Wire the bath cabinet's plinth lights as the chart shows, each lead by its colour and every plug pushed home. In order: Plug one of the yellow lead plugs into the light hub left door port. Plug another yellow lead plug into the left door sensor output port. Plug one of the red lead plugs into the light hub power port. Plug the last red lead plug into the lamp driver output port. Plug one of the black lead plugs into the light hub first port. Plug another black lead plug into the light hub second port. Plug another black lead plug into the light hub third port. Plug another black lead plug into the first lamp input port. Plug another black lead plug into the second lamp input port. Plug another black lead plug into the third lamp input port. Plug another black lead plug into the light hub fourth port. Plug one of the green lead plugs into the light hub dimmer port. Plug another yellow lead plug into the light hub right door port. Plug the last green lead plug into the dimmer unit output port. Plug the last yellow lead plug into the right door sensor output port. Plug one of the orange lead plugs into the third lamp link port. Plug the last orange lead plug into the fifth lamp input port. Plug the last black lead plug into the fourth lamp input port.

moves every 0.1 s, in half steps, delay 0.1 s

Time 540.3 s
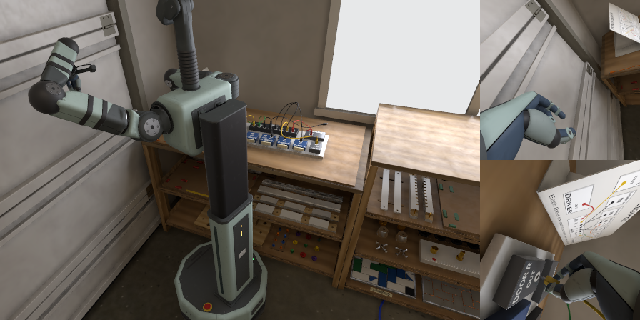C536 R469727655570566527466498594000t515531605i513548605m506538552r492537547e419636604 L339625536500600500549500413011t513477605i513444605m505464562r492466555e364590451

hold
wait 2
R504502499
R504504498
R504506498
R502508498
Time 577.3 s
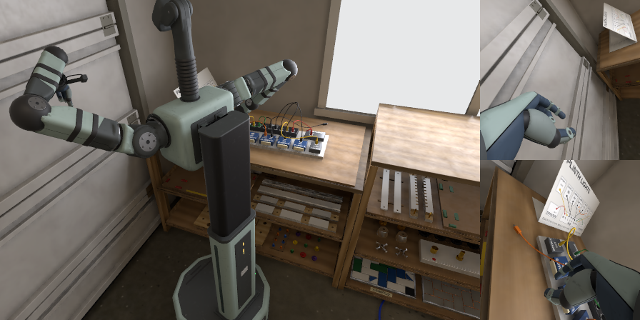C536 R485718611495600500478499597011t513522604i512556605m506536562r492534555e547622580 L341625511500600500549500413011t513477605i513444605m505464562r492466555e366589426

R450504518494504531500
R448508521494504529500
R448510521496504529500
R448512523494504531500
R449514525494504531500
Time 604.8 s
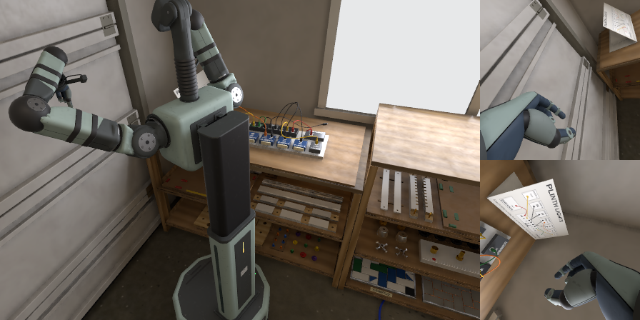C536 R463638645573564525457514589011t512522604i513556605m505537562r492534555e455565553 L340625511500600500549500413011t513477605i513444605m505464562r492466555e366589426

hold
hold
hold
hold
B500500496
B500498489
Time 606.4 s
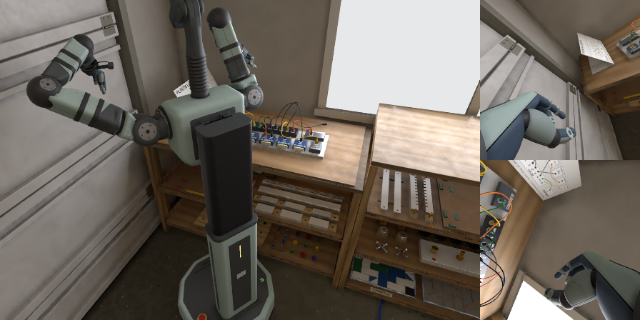C536 R519638642577564501487514598011t512522604i513556605m505537562r492534555e480565557 L360626553500600500519500402011t513477605i513444605m505464562r492466555e358589460

B497487421
B497486418
B497486417
B497486417
B496486415
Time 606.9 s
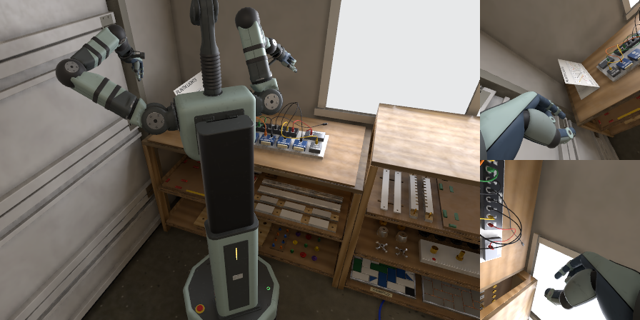C536 R573638619573564476520514597011t512522604i513556605m505537562r492534555e510565552 L393626588500600500486500401011t513477605i513444605m505464562r492466555e362589504

B496486416
B497486417
B497486418
B497487422
B497488426
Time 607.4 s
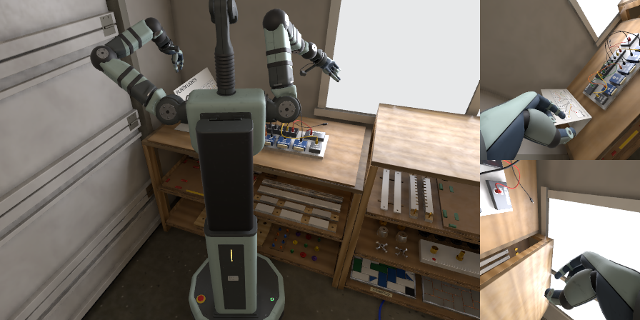C536 R610638588564564456546514588011t512522604i513556605m505537562r492534555e529565541 L429625607500600500459500409011t513477605i513444605m505464562r492466555e374589532

B498489431
B498489434
B498490441
B498491447
B498492453
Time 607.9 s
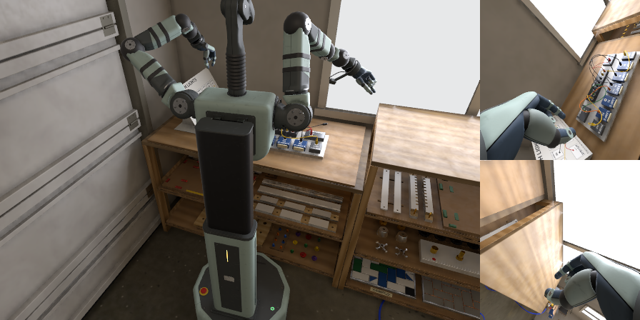C536 R636638550550564441567514573011t512522604i513556605m505537562r492534555e547565524 L466625615500600500437500423011t513477605i513444605m505464562r492466555e396589560

B498493460
B499495467
B500496475
B500497483
B499498491
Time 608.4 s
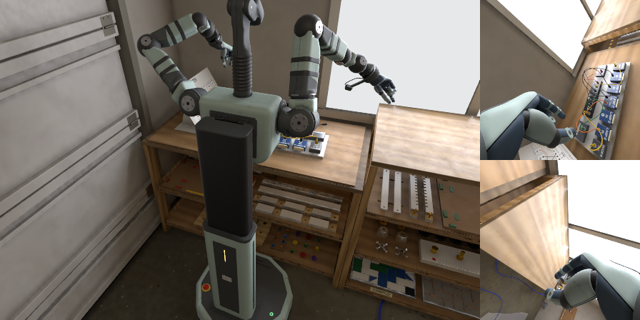C536 R644638532543564436575514565011t512522604i513556605m505537562r492534555e553565517 L482625616500600500429500430011t513477605i513444605m505464562r492466555e406589568

B500500495
B501500493
B503499485
B504498477
B506498469
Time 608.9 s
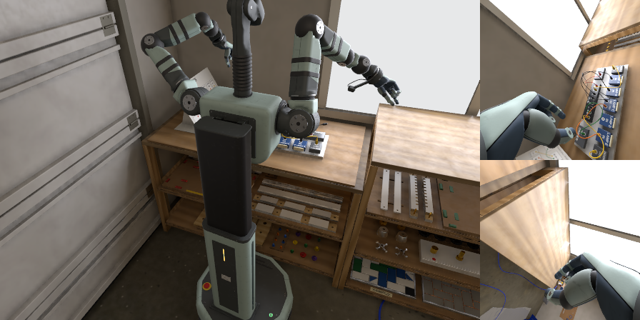C536 R645638526541564435577514562011t512522604i513556605m505536562r492534555e554565515 L487625616501600500426501433011t513477605i513444605m505464562r492466555e409589572

B507498461
B509497454
B510496447
B511496441
B511496435
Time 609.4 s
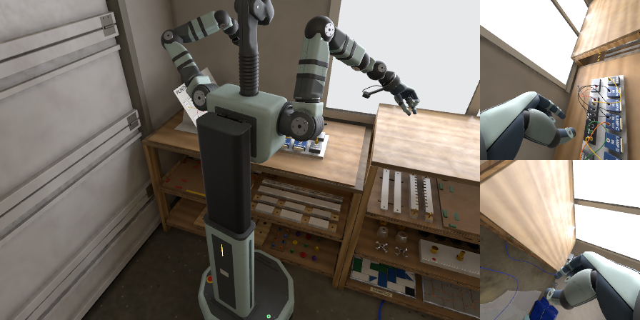C536 R653638504529564429586514548011t512522604i513556605m505537562r492534555e560566508 L512626619500600500416500446011t513477605i513444605m505464562r492466555e426589587

B512495430
B513495427
B514495423
B514495420
B515494416
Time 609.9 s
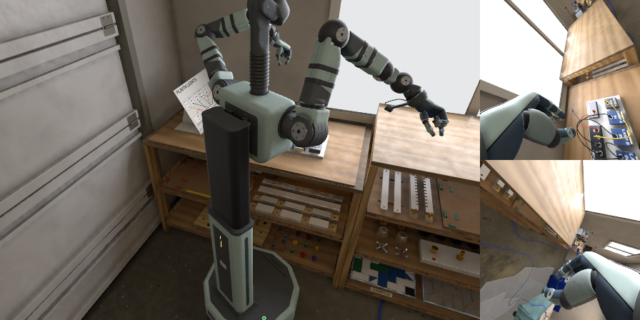C536 R656638461507564423597514520011t512522604i513556605m505537562r492534555e569565492 L555626613500600500404500474011t513477605i513444605m505464562r492466555e467589609

B515494415
B515494415
B515494417
B515494418
B514494419
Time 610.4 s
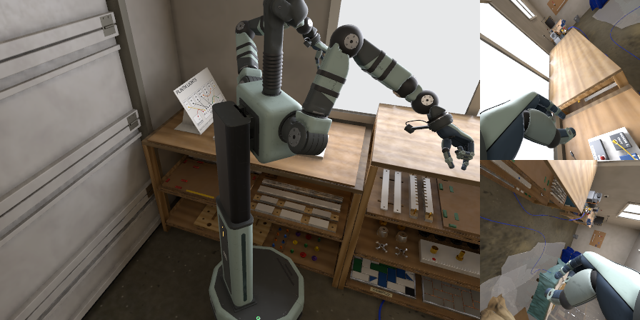C536 R647638422485564424599514492011t512522604i513556605m505537562r492534555e572565477 L593626596500600500400500502011t513477605i513444605m505464562r492466555e502589616

B514495421
B513495426
B513495430
B512495434
B511496440
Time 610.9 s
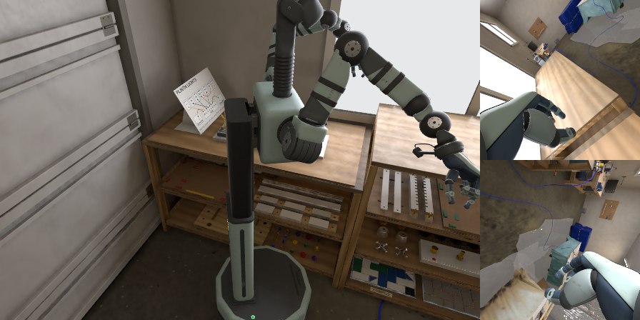C536 R628638386464564432593514465011t512522604i513556605m505537562r492534555e571565460 L624625569500600500404500529011t513477605i513444605m505464562r492466555e543589613

B510497445
B508497453
B507497460
B506498467
B505499475
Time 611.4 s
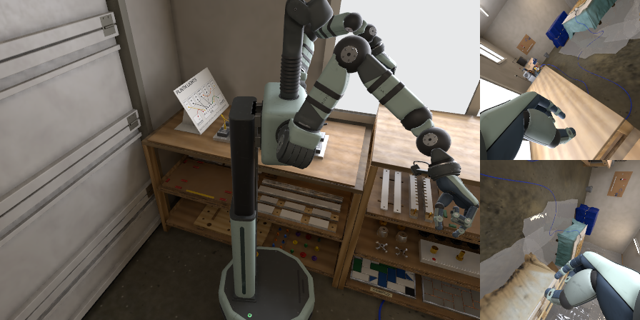C536 R610638367453564439585514449011t512522604i513556605m505537562r492534555e567565449 L640625547500600500411500546011t513477605i513444605m505464562r492466555e570589605

B503499482
B501499490
hold
hold
hold
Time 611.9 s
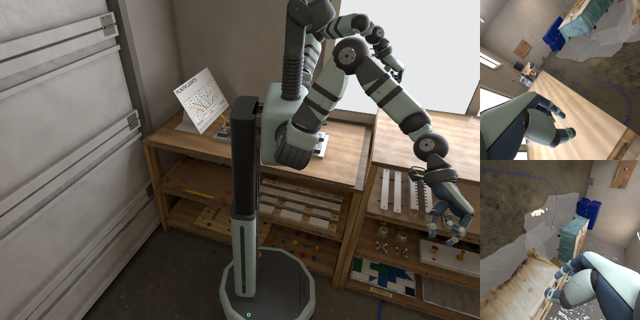C536 R605638363450564442582514445011t512522604i513556605m505537562r492534555e566565446 L643625541500600500414500550011t513477605i513444605m505464562r492466555e578589601

hold
hold
hold
hold
hold
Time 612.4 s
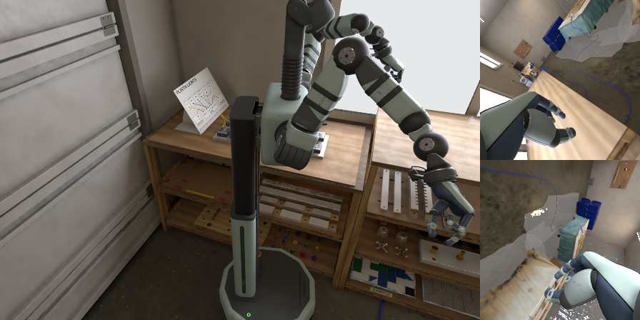C536 R605638363450564441582514445011t512522604i513556605m505537562r492534555e566565446 L643626541500600500414500550011t513477605i513444605m505464562r492466555e578589601

L501504504498494500500
L507512509496486502500
L514520516495478505500
L519526522493474507500
L521530526491470507500
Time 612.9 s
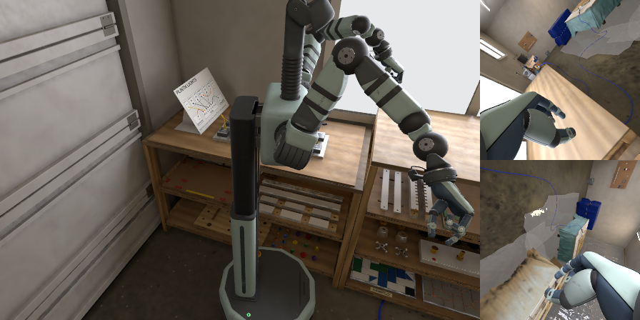C536 R605638363450564441582514445011t512522604i513556605m505537562r492534555e566565446 L645629543498600496408499540011t513477605i513444605m505464562r492466555e578590602

L522532529491466507500
L521534536491466507500
L519534536491466507500
L517534538491466507500
L517536540493466505500
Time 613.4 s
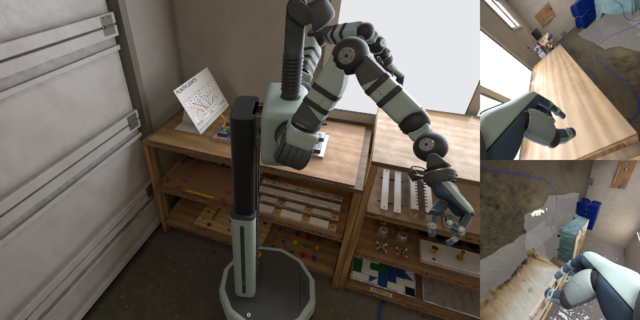C536 R605638363450564441582514445011t512522604i513556605m505537562r492534555e566565446 L652638552493599486401495510011t513477605i513444605m505464562r492466555e580594604

L518538544492466503500
L516538546490464503500
L516536548491464505500
L519534552493466505500
L517530556494466503500
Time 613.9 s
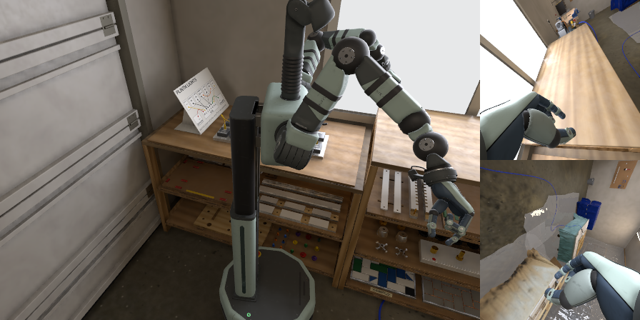C536 R605638363450564441582514445011t512522604i513556605m505537562r492534555e566565446 L657648564494597476403489479011t513477605i513444605m505464562r492466555e581600607

L514530561494464501500
L508532563496464499500
L502534566496464499500
L499532569496464499500
L499532569496464499500
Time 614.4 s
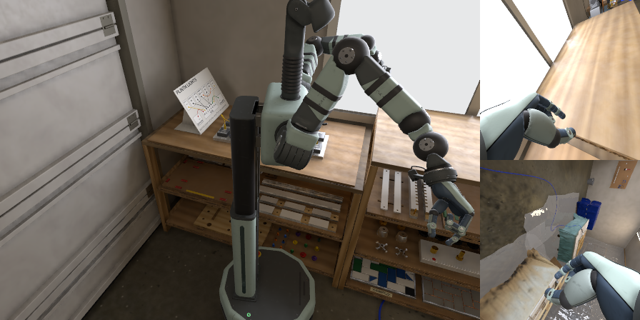C536 R605638363450564441582514445011t512522604i513556605m505537562r492534555e566565446 L661657581503595470415486449011t513477605i513444605m505464562r492466555e580607611

L495532569498464496500
L490530568499464494500
L485526570499464494500
L483524571499464492500
L481524573499464492500
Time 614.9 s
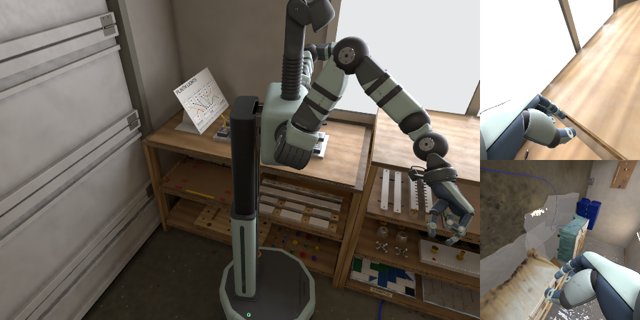C536 R605638363450564441582514445011t512522604i513556605m505537562r492534555e566565446 L660666601517594470436488424011t513477605i513444605m505464562r492466555e575616615

L481524571499466492500
L479526573499466492500
L478526577499466492500
Re504502499 L474526578501464490500e477550507
L468528579503464490500
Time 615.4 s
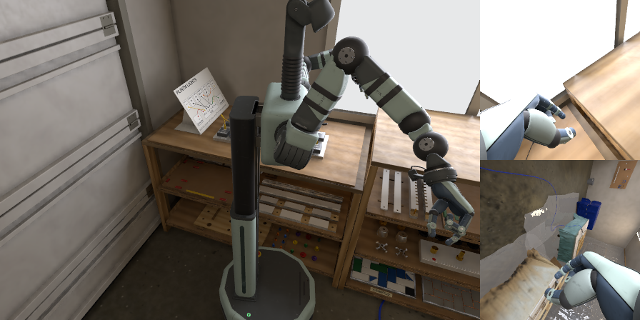C536 R605638363450564441582514445011t512522604i513556605m505536562r492534555e566565446 L656673621532592476462490408011t513477605i513444605m505464562r492466555e570631619

L462528583505464489500e466540504
L462524581502464488500
L457526576502466488500
L455530574504468487500
L457532570507472489500
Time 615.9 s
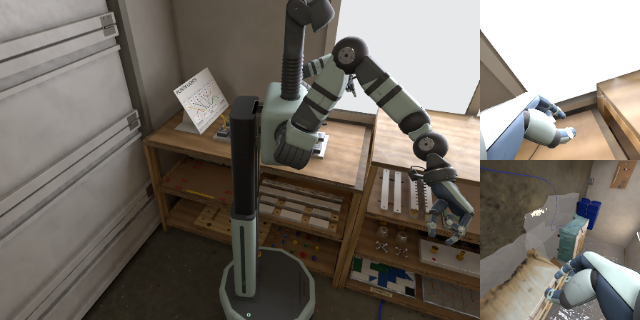C536 R605638363450564441582514445011t512522604i513556605m505537562r492534555e566565446 L647680644547588491492494400011t513477605i513444605m505464562r492466555e560643620

L458532570506474487500
L458532566506476487500
L454536566506476487500
L454542564506476487500
L457546558506476487500
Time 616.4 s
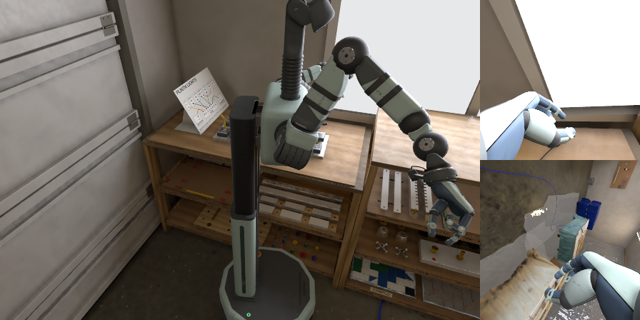C536 R605638363450564441582514445011t512522604i513556605m505537562r492534555e566565446 L636690663557582508516498401011t513477605i513444605m505464562r492466555e549655618

L456558554505482489500
L460564547503490492500
L465568543503492494500
L475562538503494494500
L481552529503494496500
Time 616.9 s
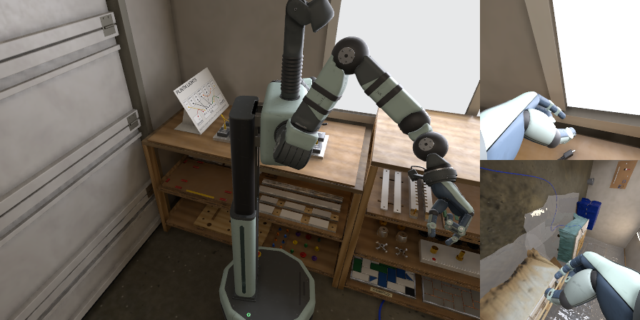C536 R605638363450564441582514445011t512522604i513556605m505536562r492534555e566566446 L627707678561577518528500404011t513477605i513444605m505464562r492466555e540658616

L486540518501496496500
L493520507
L496506501
hold
hold
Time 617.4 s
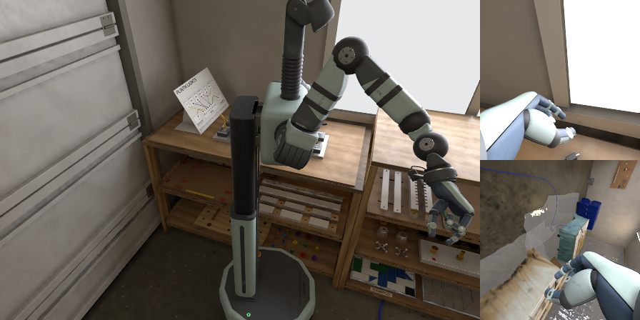C536 R605638363450564441582514445011t512522604i513556605m505537562r492534555e566566446 L625714681562576519530500405011t513477605i513444605m505464562r492466555e541659616

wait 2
Le505488505
Le510470513
Le514458516
Le518456516
Le520456514
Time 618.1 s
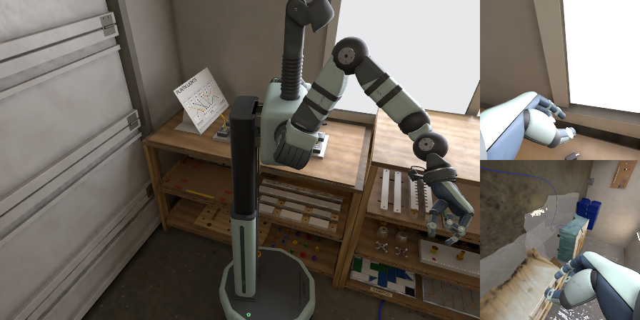C536 R605638363450564441582514445011t512522604i513556605m505537562r492534555e566566446 L625714681562576520530500405011t513477605i513444605m505464562r492466555e543654618

Le522458511
Le523460509
Le523464507
Le521468505
Le523472505
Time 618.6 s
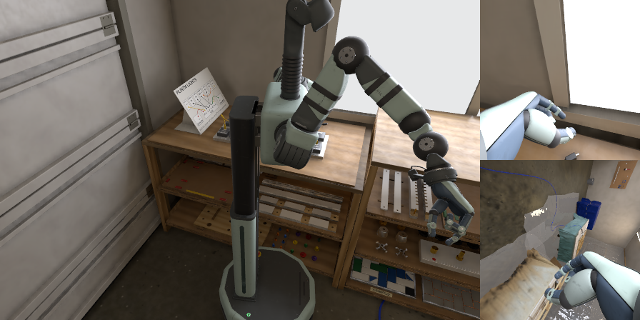C536 R605638363450564441582514445011t512522604i513556605m505537562r492534555e566565446 L625714681563576519530500405011t513477605i513444605m505464562r492466555e548643620

Le523474503
Le523478503
Le522478501
hold
hold
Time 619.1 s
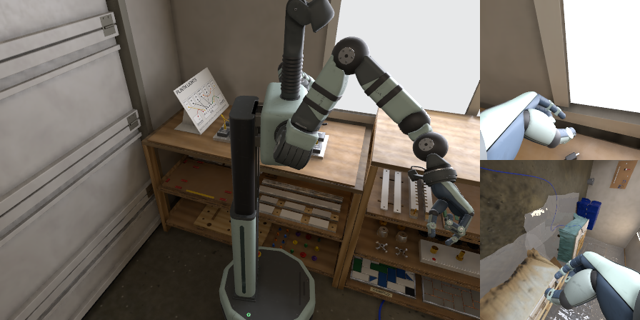C536 R605638363450564441582514445011t512522604i513556605m505537562r492534555e566565446 L625715681562576519530500405011t513477605i513444605m505464562r492466555e553636621

hold
hold
L496504497
L496514497
L494526497
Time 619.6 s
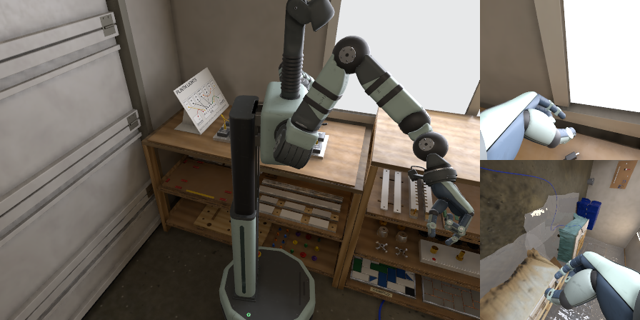C536 R605638363450564441582514445011t512522604i513556605m505537562r492534555e566565446 L625715681563576519530500405011t513477605i513444605m505464562r492466555e553636621

L491534495500502500500
L489538495
L487542494
L487542492
L489540489500502500500
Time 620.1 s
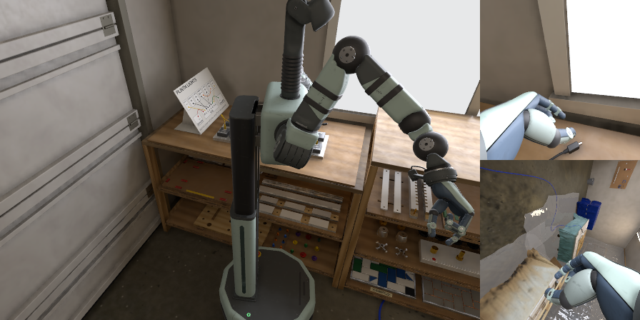C536 R605638363450564441582514445011t512522604i513556605m505536562r492534555e566565446 L622726680563576519529499404011t513477605i513444605m505464562r492466555e560637621

L489540491e537518493
L489538491
L491530493
L493520495
L496510497
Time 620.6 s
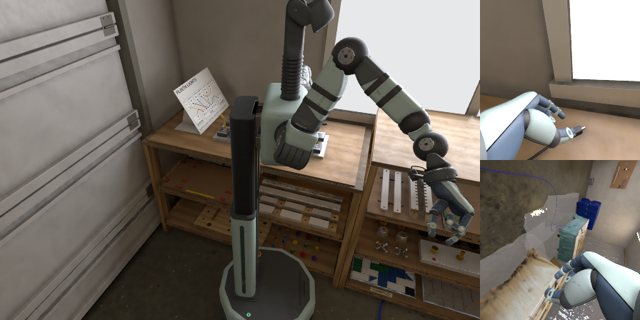C536 R605638363450564441582514445011t512522604i513556605m505537562r492534555e566566446 L620736679563576518528499404011t513477605i513444605m505464562r492466555e571642618

L496502497500502500500
hold
hold
L502502500
L506508503502498500500e517516492
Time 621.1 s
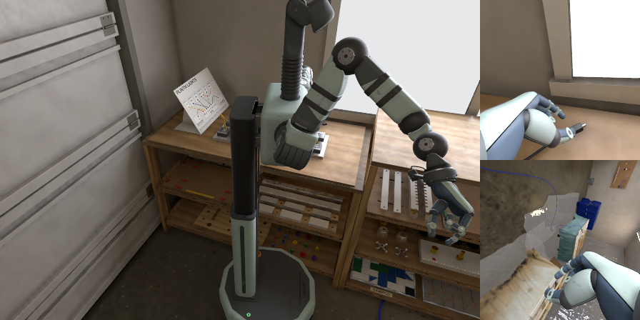C536 R605638363450564441582514445011t512522604i513556605m505537562r492534555e566566446 L620737678563576518528499404011t513477605i513444605m505464562r492466555e572642618

L511516505
L511522505
L512522502
L508522501
L504518499
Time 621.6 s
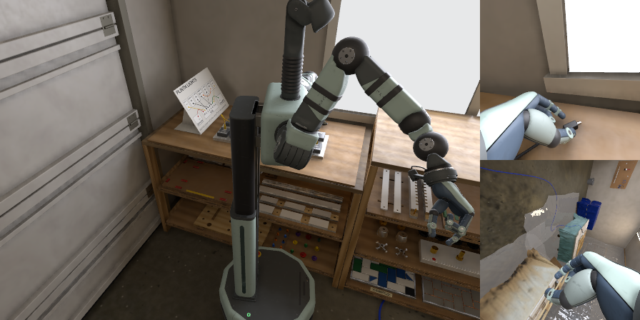C536 R605638363450564441582514445011t512522604i513556605m505537562r492534555e566566446 L623743680563575518528500404011t513477605i513444605m505464562r492466555e578648615

L502514500
hold
Lt499501500
Lt498501500
hold
L499502496t498498500i499501500
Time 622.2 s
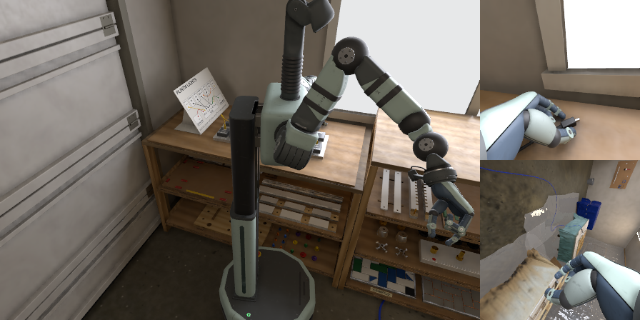C536 R605638363450564441582514445011t512522604i513556605m505537562r492534555e566566446 L624745680563575519528500404011t514477605i513444605m505464562r492466555e581652612

Lt499494500i500504500
L499504494
Lt499494500i501506500
Lt498494500i500506500
Lt498494500i500506500
Lt498493499i500507499
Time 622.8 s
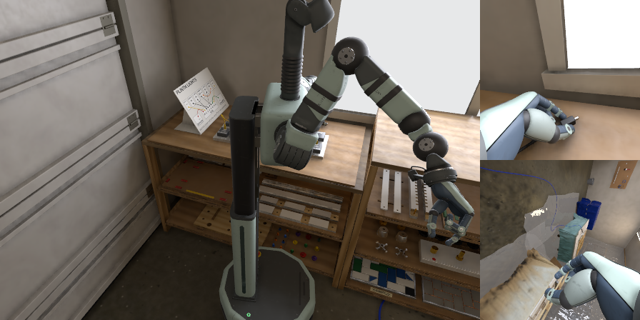C536 R605638363450564441582514445011t512522604i513556605m505537562r492534555e566566446 L624745680563575519529500404003t514471605i513448606m505464562r492466555e581652612

Lt499493498i501507498
Lt500486495i502514495m500500498r500500498
L499504496t501479491i504521491m500500497
Lt501477490i504522490r500500497
Lt501477490i504523490m500500497
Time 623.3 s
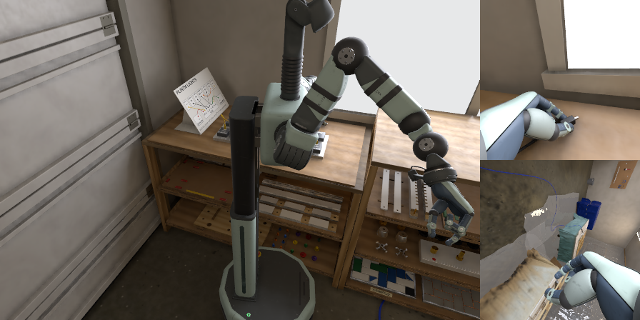C536 R605638363450564441582514445011t512522604i513556605m505537562r492534555e566566446 L624745680563575519529501404000t514469605i513450606m505464560r492466554e581652612

Lr500500498
L499502494m500500497r500500498
L499492494
L497480494m500500497r500500498
L498464496t501481492i502521491r500500498
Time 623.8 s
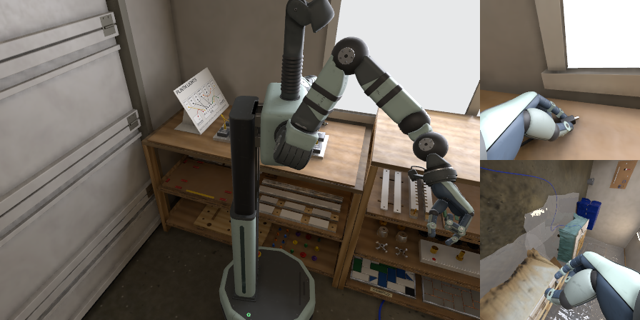C536 R605638363450564441582514445011t512522604i513556605m505537562r492534555e566566446 L624745679563575519528500404000t514468605i515449606m505463556r492466551e581652613

L497454494t501488496i500515495m500500498r500499498
L495446495t502490497i501513496m500499498r500499498
L498444496
L498444498r500499499
L500446498500502500500r500499499
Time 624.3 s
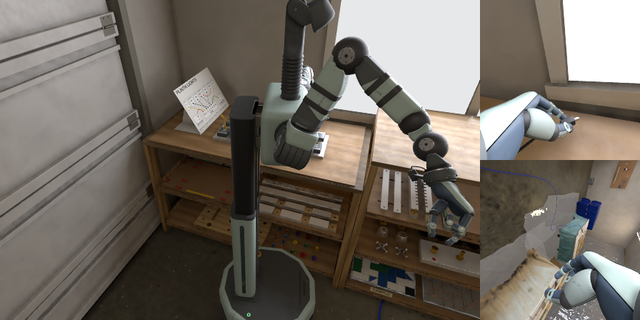C536 R605638363450564441582514445011t512522604i513556605m505537562r492534555e566566446 L624733679563576519529500404000t513469605i514450606m505463553r492465548e571641618

L500444500
L500446498
L496446499
L494444499
L494444501
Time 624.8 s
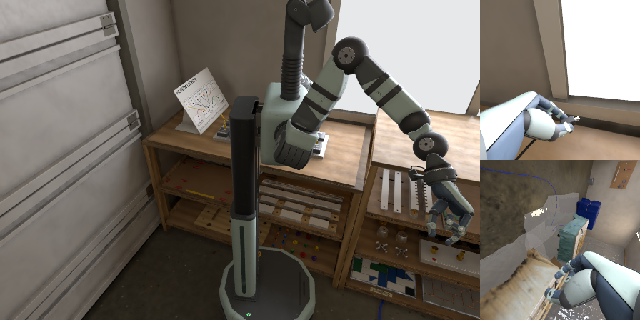C536 R605638363450564441582514445011t512522604i513556605m505537562r492534555e566566446 L624720679563576518528500404001t514469605i514450606m505462553r492464547e554637621

L494444503t502488496r500499500
L491446507
L487450508
L485454508
L485456506
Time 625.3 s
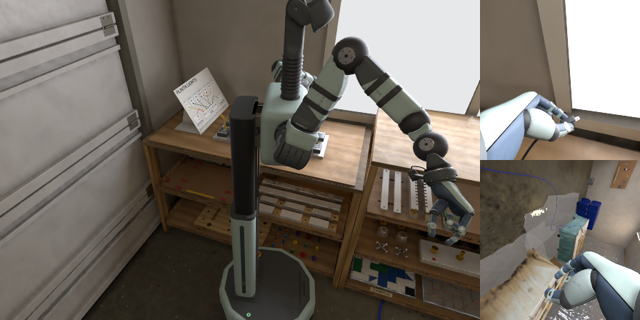C536 R605638363450564441582514445011t512522604i513556605m505537562r492534555e566566446 L622705680563576518528500404000t514469605i514450606m505462553r492464547e543635621

L485462506
L486472504
L492486501
Lt503488496i501512495
L498498500
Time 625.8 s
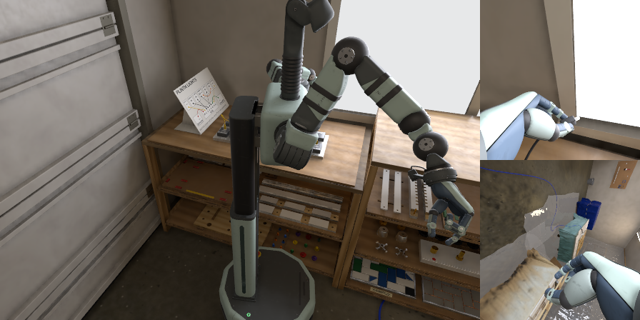C536 R605638363450564441582514445011t512522604i513556605m505537562r492534555e566566446 L619698682563576518528500404000t514469605i514450606m505462553r492463547e538634620

hold
hold
hold
hold
hold
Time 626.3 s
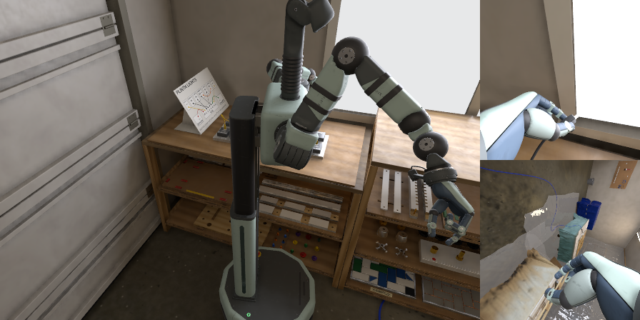C536 R605638363450564441582514445011t512522604i513556605m505537562r492534555e566566446 L619698682563576518528500404001t516469605i514450606m505462553r492463547e538634620

hold
Lt499488496
hold
hold
L491492495502502504500
L485484492505506507500
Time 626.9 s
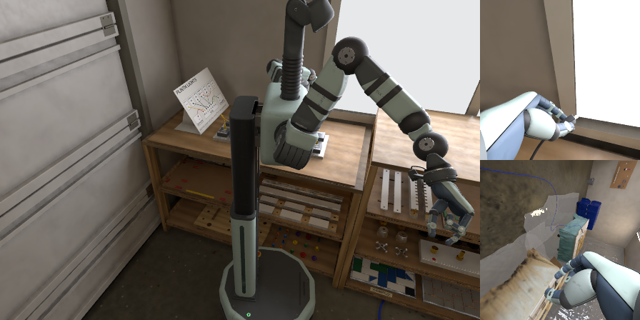C536 R605638363450564441582514445011t512522604i513556605m505536562r492534555e566566446 L619697682562576518527501404001t516469605i514450606m505462553r492463547e538634620

L479476491508512513500
L476470487510516517500
L474466483511518521500
L476466483511520521500
L478468485513520521500
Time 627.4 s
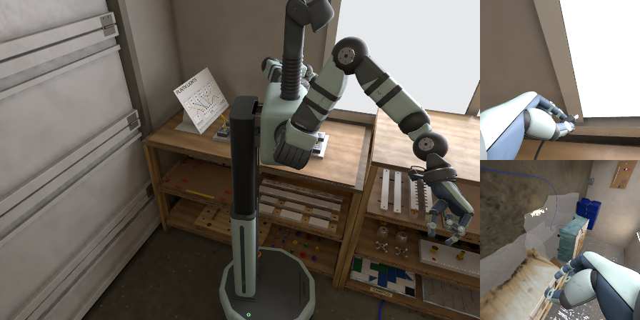C536 R605638363450564441582514445011t512522604i513556605m505537562r492534555e566566446 L614691679553583518514512402001t516469605i514450606m505462553r492463547e532631619

L480472484513520523500
L480478484511518523500
L482482484511520523500
L482484486513520521500
L480486488513520523500
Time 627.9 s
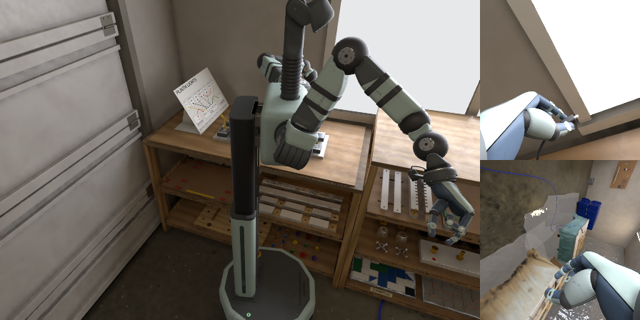C536 R605638363450564441582514445011t512522604i513556605m505537562r492534555e566566446 L608685675537591519490525404001t516469605i514450606m505462553r492463547e526624616

L480488488513520523500
L482488488511520523500
L485490490511520521500
L485490492513520521500
L487492492513518521500
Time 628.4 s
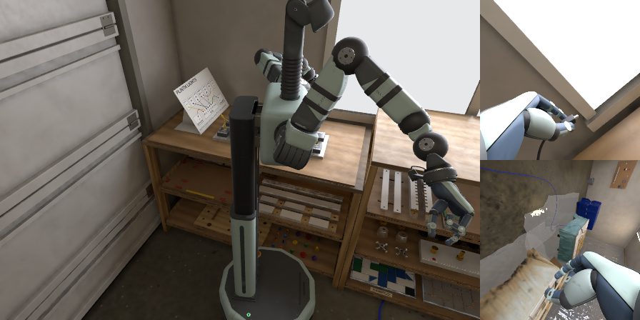C536 R605638363450564441582514445011t512522604i513556605m505537562r492534555e566566446 L603683673522594525467531411001t516469605i514450606m505462553r492463547e523619614

L487496494511516521500
L491498493508514515500
L493498493505510511500
L493498495503506506500
Lt498488496i501512496
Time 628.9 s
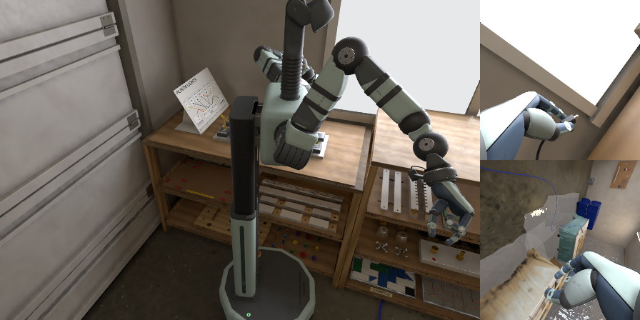C536 R605638363450564441582514445011t512522604i513556605m505537562r492534555e566566446 L601682672513595529454532417001t516469605i514450606m505462553r492463547e523616614

hold
hold
B498499500
B492497500
B483494500
